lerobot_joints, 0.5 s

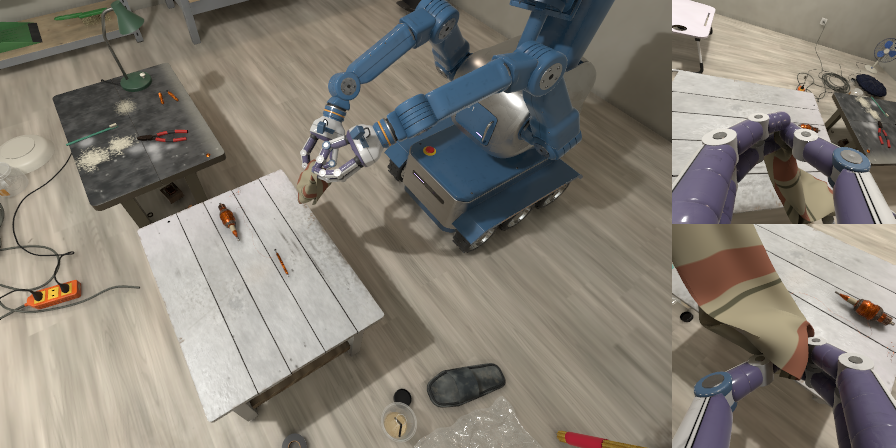R joints 144 -14 73 48 -32 31, 743 -34 501, 62 36 -70, 59 -80 10, 0, tips 0 -5 143, 12 8 145, -12 8 145. L joints 150 -10 67 41 -21 71, 791 84 645, 86 -25 -44, -14 -95 26, 0, tips 0 5 144, 12 -3 145, -12 -7 146. Torso joints 53. Camera 1062 589 1266, -30 -48 -83, -85 52 1
{"right_j1.pos": 144.2, "right_j2.pos": -13.8, "right_j3.pos": 72.7, "right_j4.pos": 47.6, "right_j5.pos": -32.5, "right_j6.pos": 31.3, "right_grip.pos": 0, "right_thumb_x.pos": 0.0, "right_thumb_y.pos": -5.2, "right_thumb_z.pos": 142.8, "right_index_x.pos": 11.5, "right_index_y.pos": 8.0, "right_index_z.pos": 145.1, "right_middle_x.pos": -11.5, "right_middle_y.pos": 7.5, "right_middle_z.pos": 145.0, "left_j1.pos": 149.6, "left_j2.pos": -10.0, "left_j3.pos": 67.1, "left_j4.pos": 41.2, "left_j5.pos": -20.6, "left_j6.pos": 70.7, "left_grip.pos": 0, "left_thumb_x.pos": 0.0, "left_thumb_y.pos": 4.8, "left_thumb_z.pos": 144.2, "left_index_x.pos": 11.5, "left_index_y.pos": -2.6, "left_index_z.pos": 144.7, "left_middle_x.pos": -11.5, "left_middle_y.pos": -7.3, "left_middle_z.pos": 146.4, "t1.pos": 52.8}

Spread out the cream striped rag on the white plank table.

{"right_j1.pos": 150.4, "right_j2.pos": -11.7, "right_j3.pos": 78.0, "right_j4.pos": 46.5, "right_j5.pos": -27.2, "right_j6.pos": -3.6, "right_grip.pos": 0, "right_thumb_x.pos": 0.0, "right_thumb_y.pos": -0.6, "right_thumb_z.pos": 140.7, "right_index_x.pos": 11.5, "right_index_y.pos": 3.1, "right_index_z.pos": 143.0, "right_middle_x.pos": -11.5, "right_middle_y.pos": 2.9, "right_middle_z.pos": 142.9, "left_j1.pos": 152.3, "left_j2.pos": -9.1, "left_j3.pos": 72.1, "left_j4.pos": 40.7, "left_j5.pos": -20.9, "left_j6.pos": 79.2, "left_grip.pos": 0, "left_thumb_x.pos": 0.0, "left_thumb_y.pos": -5.1, "left_thumb_z.pos": 139.2, "left_index_x.pos": 11.5, "left_index_y.pos": 2.1, "left_index_z.pos": 141.9, "left_middle_x.pos": -11.5, "left_middle_y.pos": 2.5, "left_middle_z.pos": 142.4, "t1.pos": 52.8}
